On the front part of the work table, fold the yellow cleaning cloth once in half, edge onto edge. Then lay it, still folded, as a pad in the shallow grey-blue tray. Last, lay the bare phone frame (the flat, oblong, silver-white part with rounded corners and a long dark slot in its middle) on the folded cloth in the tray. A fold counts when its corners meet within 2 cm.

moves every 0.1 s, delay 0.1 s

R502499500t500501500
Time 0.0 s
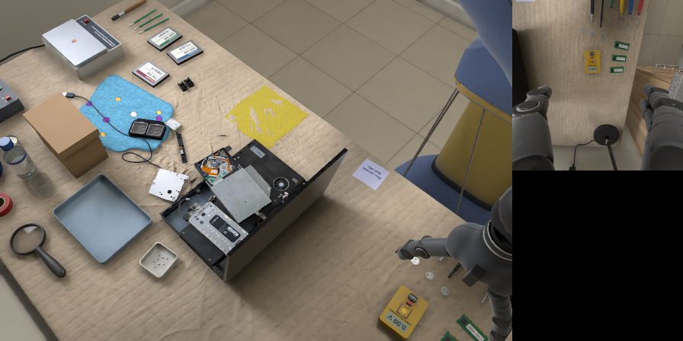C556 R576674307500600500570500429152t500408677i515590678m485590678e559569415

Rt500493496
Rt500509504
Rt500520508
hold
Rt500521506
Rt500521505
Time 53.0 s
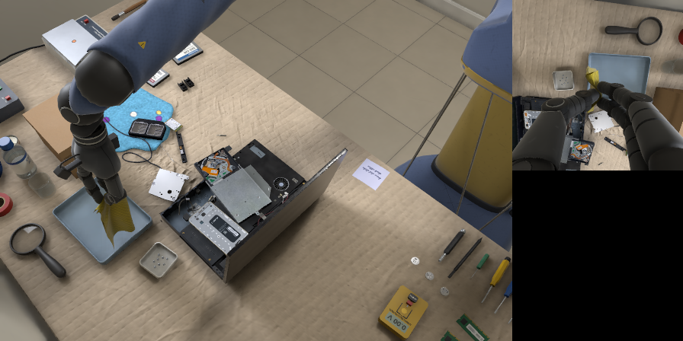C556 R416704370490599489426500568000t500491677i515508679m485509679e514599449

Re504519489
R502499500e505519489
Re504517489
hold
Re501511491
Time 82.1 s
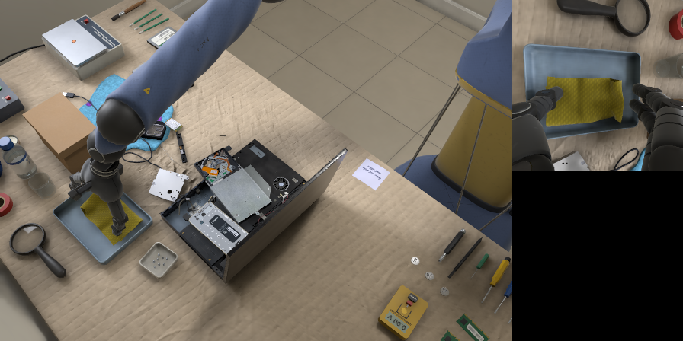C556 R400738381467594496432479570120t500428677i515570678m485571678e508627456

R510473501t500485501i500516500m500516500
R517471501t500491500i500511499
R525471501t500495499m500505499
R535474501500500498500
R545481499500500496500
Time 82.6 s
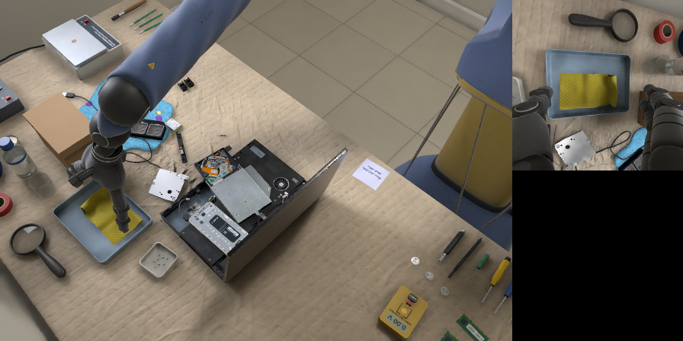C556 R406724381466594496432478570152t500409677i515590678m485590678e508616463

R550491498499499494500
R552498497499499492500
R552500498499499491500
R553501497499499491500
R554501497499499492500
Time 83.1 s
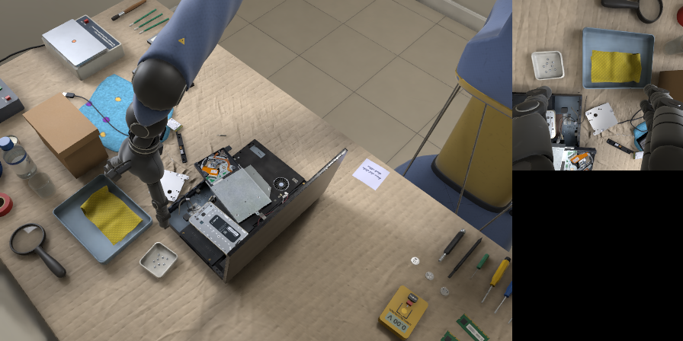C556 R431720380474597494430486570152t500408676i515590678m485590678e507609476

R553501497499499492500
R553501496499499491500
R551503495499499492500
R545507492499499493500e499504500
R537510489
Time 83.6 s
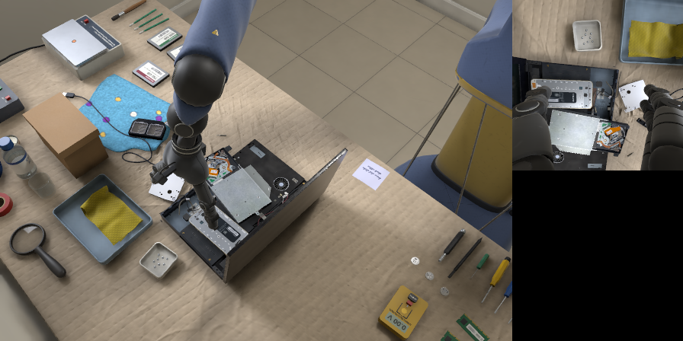C556 R458721377487599492427496569152t500408676i515590678m485590678e506608483

R527510487500500497500
R518510489
R509506494
R504501498
hold
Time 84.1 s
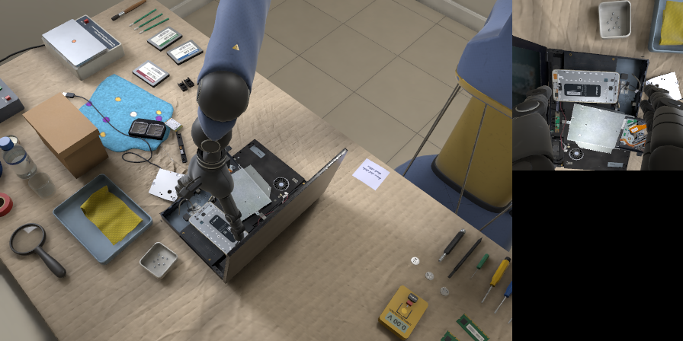C556 R470727372491599491427499569152t500408676i515591678m485590678e506610480

R501498500
hold
hold
R501499499
hold
hold
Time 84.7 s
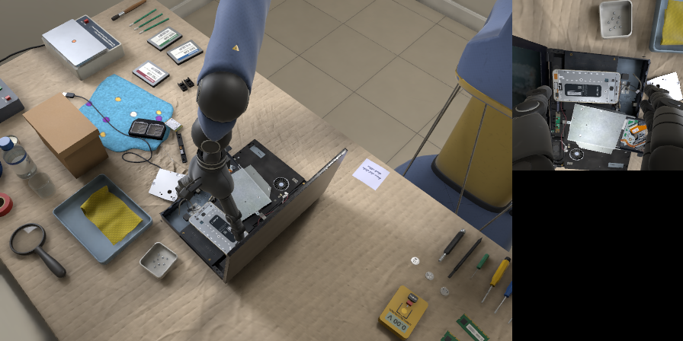C556 R470727372491599491427500569152t500408676i515591678m485590678e506610480

hold
R505506497
R509513494500499500500
R510516493
R507513495
R505511498
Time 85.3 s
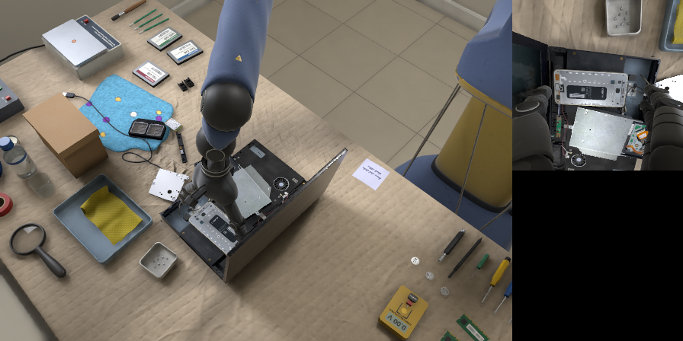C556 R473732370492599491427500568152t500408676i515591678m485590678e506613478

R503510500
R501507500
R500504500
R498501502
R496500505
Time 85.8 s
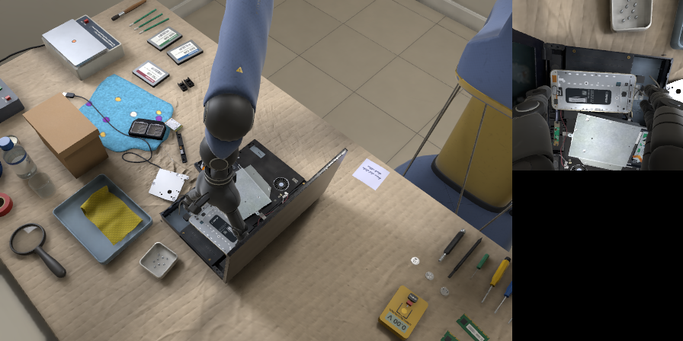C556 R473737369492599491427500568152t500407676i515591678m485590678e505615477

R496500506t500501501
R497499505t500502501
R499500502
R502500499t500504501
Rt500503501
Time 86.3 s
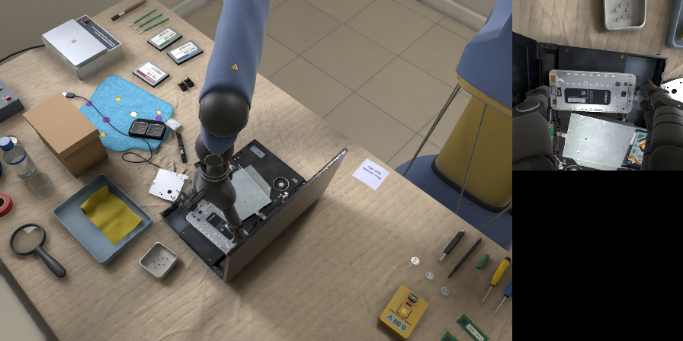C556 R471738371492599491427500568152t500406676i515591678m485590678e505616479

Rt500503501
hold
hold
R501499500t500502501
R501500500
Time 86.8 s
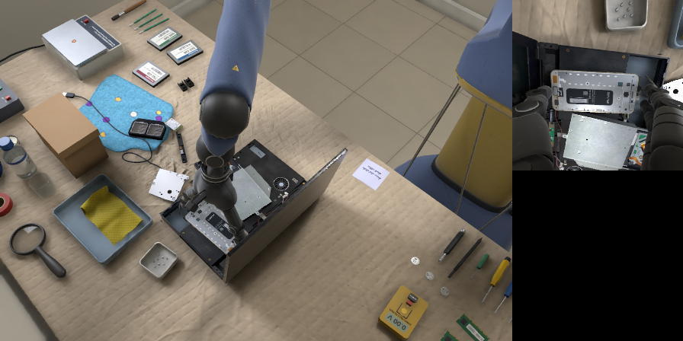C556 R472738371492599491427500568152t500408676i515591678m485590678e505616478

R502501499
R503502499t500501501
R502502499t500499500
R502501500
Rt500499499
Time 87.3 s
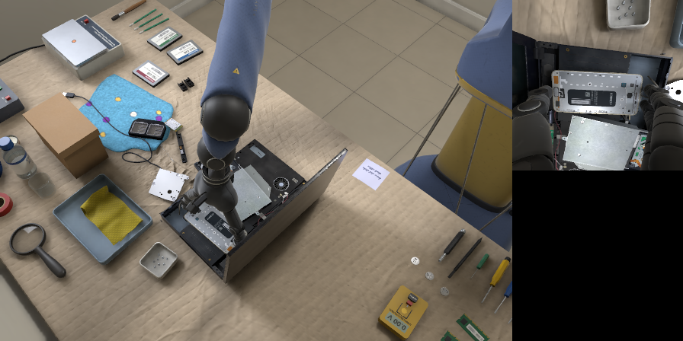C556 R472739371492599491427500568152t500409677i515591678m485590678e505617478

Rt500499499
R501499500t500499499
hold
Rt500505500i500494500m500495500
Rt500506500
Rt500506500i500495500m500495500
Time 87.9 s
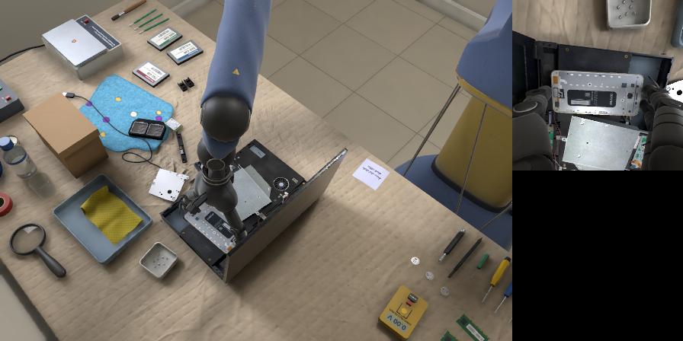C556 R472740371492599491427500568152t500411676i515587678m485587678e505617478

Rt500500501i500495500m500496500
Rt500502502i500498501m500499501
Rt500508503i500496502m500496502
Rt500514504i500493503m500493503
Rt500514504i500491503m500491503
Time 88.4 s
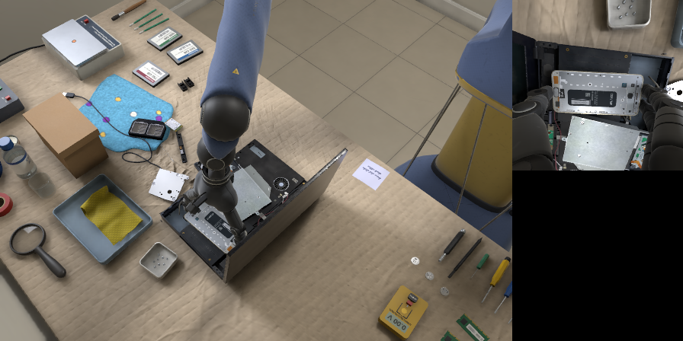C556 R472739371492599491427500568148t500413677i515584679m485584679e505617478

Ri500490502m500491502
Rm500491502
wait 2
R501492500
R500486501
R498479503
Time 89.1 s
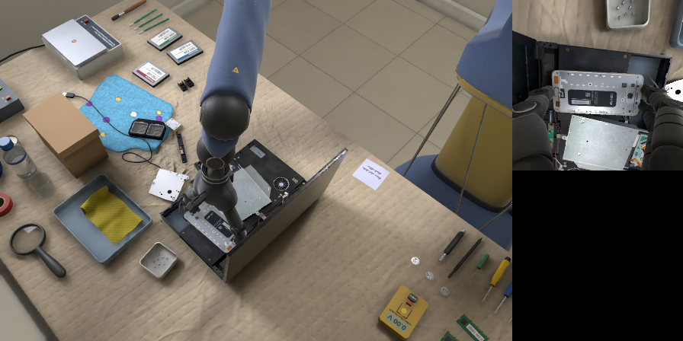C556 R472738371492599491427500568147t500413677i515583678m485583679e505617478

R493476506
R482474508
R472477509500500501500
R462485508499500501500e501497499
R456493506498500502500e500502494
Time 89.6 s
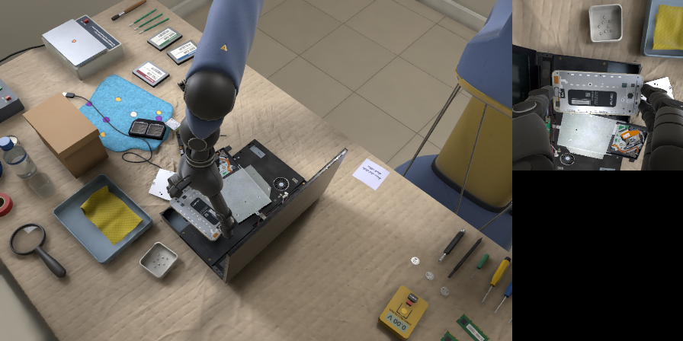C556 R462727374491599491426500568147t500413677i515583678m485583679e506612481

R453496504
R454497504499500502500
R454496503498500503500
R453496504498500503500
R453497505498500503500
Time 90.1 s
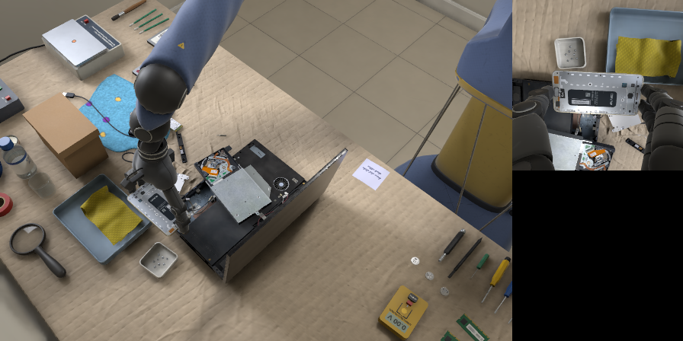C556 R437726377489599487426500568147t500413677i515583678m485583679e506613477

R454498505
R454498504498500503500
R455500503
R460506504499501503500
R467512503
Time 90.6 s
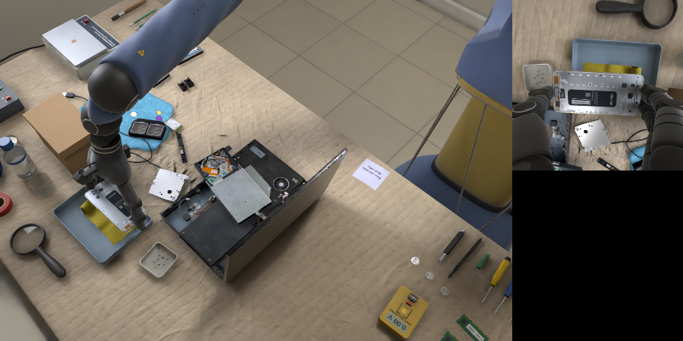C556 R412726379487598485426501567147t500413677i515583678m485583679e507619465

R476515504
R485513502
R494507502
hold
hold
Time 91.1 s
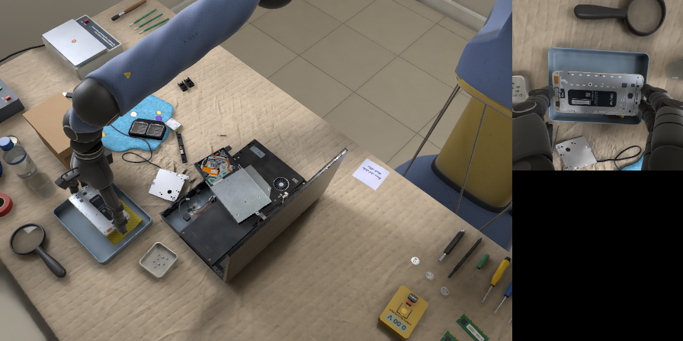C556 R401733380486598485427500568147t500413677i515583678m485583679e508629453

R502498501
hold
R502500500
R502504501
R502508502
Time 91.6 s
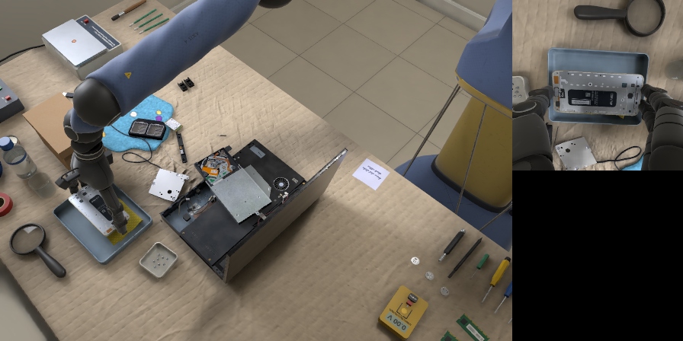C556 R401733380485598485427499568147t500413677i515583678m485583679e508629453

R501509503499501500500
R501507502
R502503502
hold
hold
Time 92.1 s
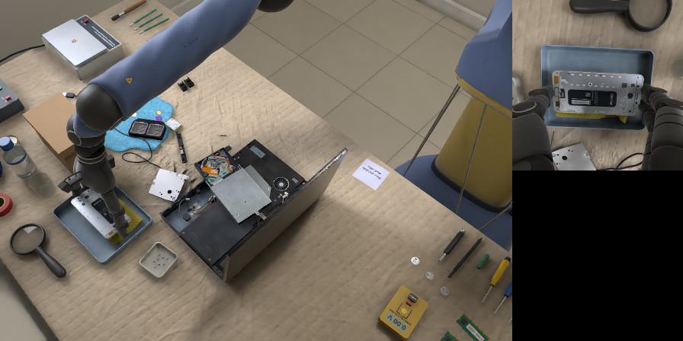C556 R401738381485598484427500568147t500413677i515583678m485583679e508632454

hold
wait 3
R503497501t500512503i500490503
hold
hold
R503498501
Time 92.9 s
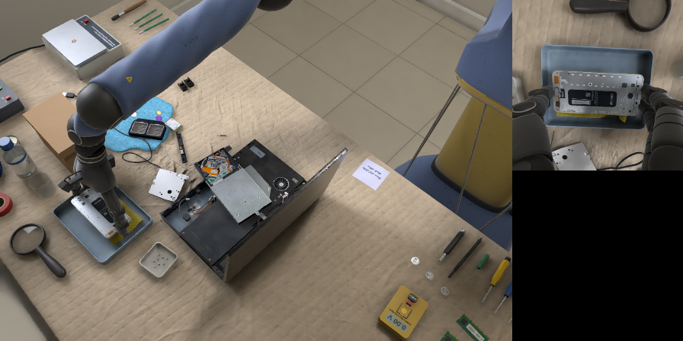C556 R401737381485598484427500569147t500414677i515583679m485583679e508632455

hold
R502499501
R502501501
R503502501
R503502501
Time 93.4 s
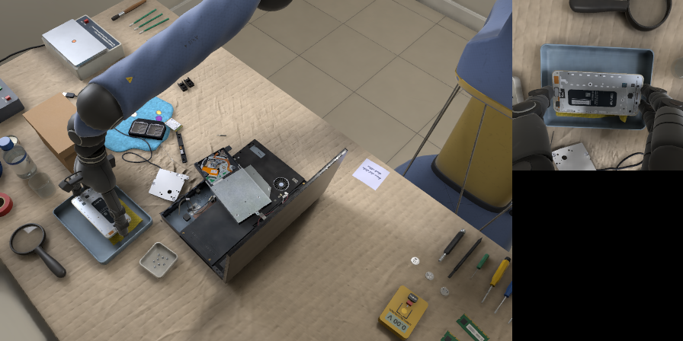C556 R401738381485598484427500568147t500414677i515583679m485583679e508632455

R502502501
R502503501
R503503500
R503503500
R502503501
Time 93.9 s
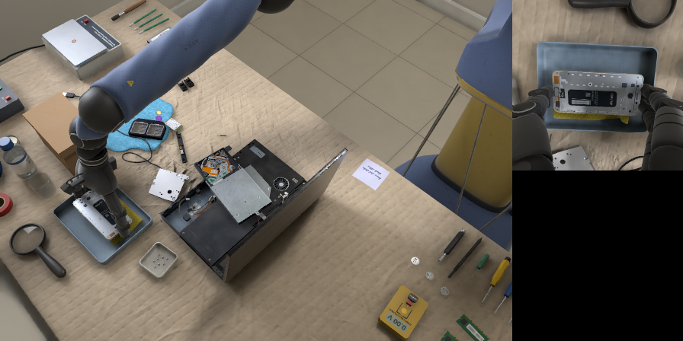C556 R401741381485598484427500568147t500414677i515583679m485583679e508634454

R502502501
R502502501
R502497501
Rt500513503i500490502m500490502
R502497501
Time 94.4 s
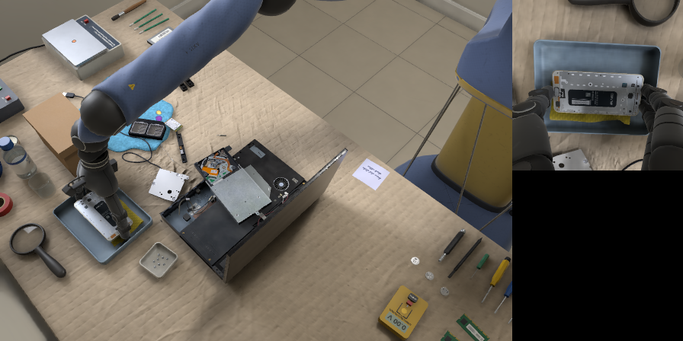C556 R401742381485598484427499568147t500414677i515583679m485584679e508635454

hold
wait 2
Rt500510503i500493502m500493502
Rt500503501i500497501m500498501
Rt500499500i500501500m500501500
Rt500498500i500502500m500502500
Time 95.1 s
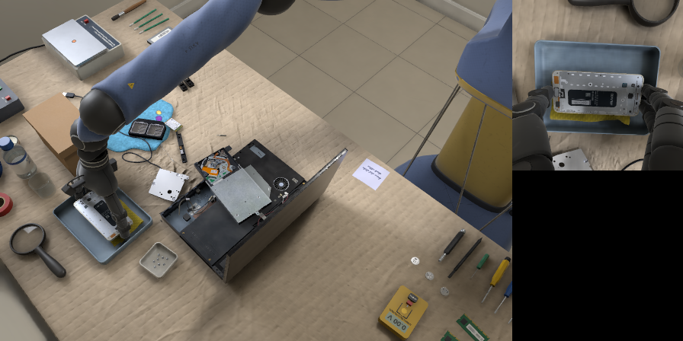C556 R401742381485598484427500568148t500413677i515583678m485584678e508634454

Rt500498500i500502500
Rt500499500i500502500m500501500
Rm500501500
hold
hold
R503492501
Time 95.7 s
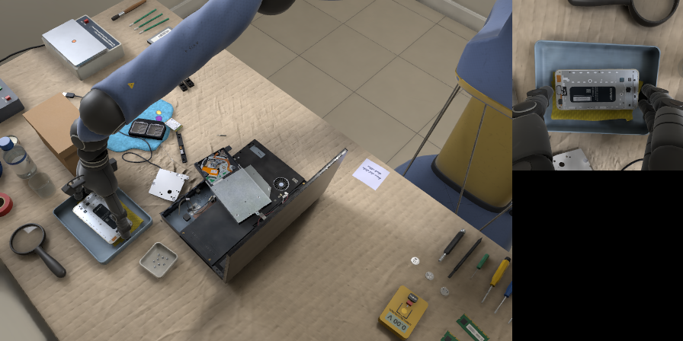C556 R401742381485598484427500568152t500411677i515587678m485587678e508634454

R503484501
R503478501
R503476502
R505473504t500501500
R508470506
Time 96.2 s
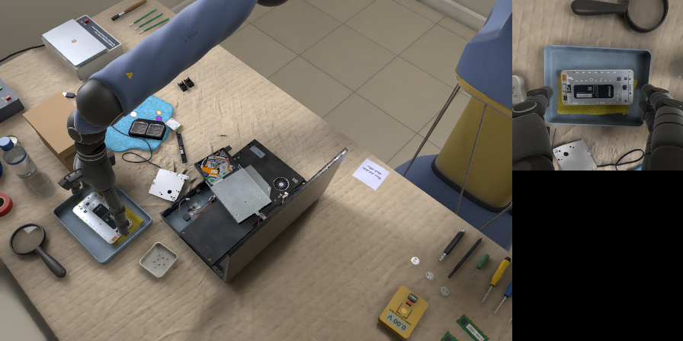C556 R402735381485597484427500568152t500411677i515587678m485587678e508629456

R510463509
R512458511
R513458511
R512462510
R510470508
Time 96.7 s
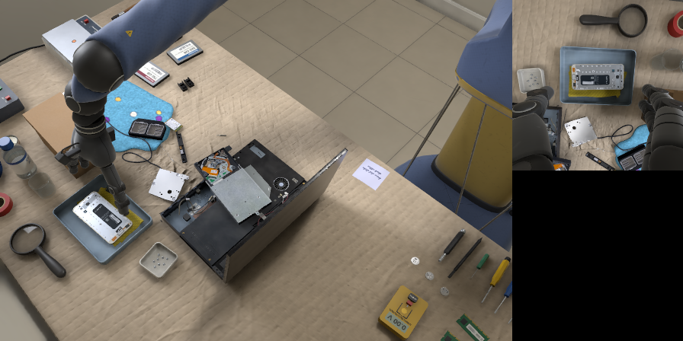C556 R406716385484597484427500569152t500412677i515587678m485587678e507615468

R507477506
R505487503
hold
hold
hold
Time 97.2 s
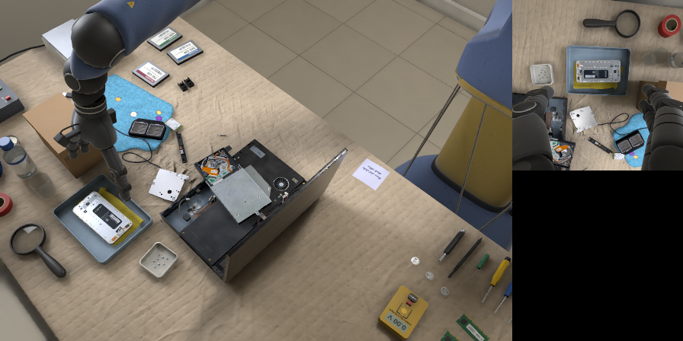C556 R409707388485598484427500569152t500412677i515587678m485587678e508609472

hold
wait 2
R501498500
hold
hold
R502498501
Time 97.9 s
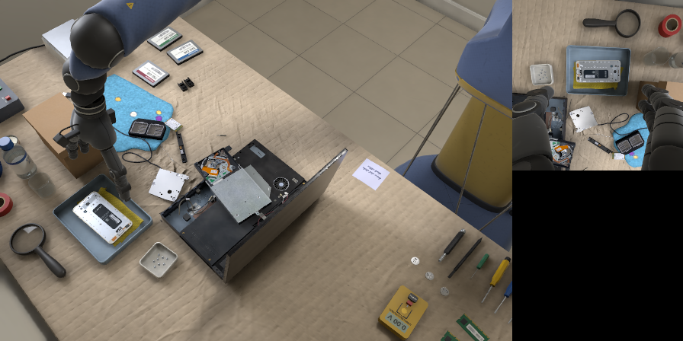C556 R409707388485598484427500569152t500412677i515587678m485587678e508609472

hold
hold
hold
hold
hold
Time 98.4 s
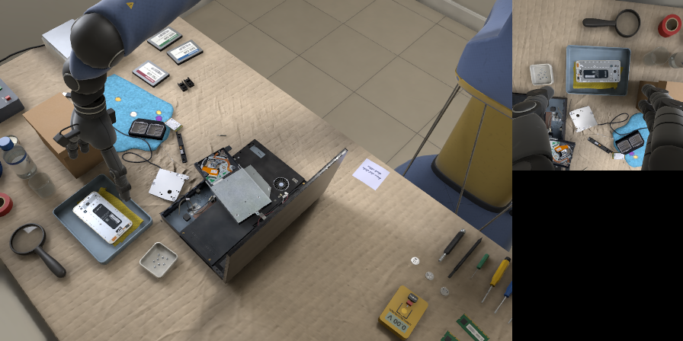C556 R409707388485598484427500569152t500412677i515587678m485587678e508609472

hold
hold
hold
R502498500
done
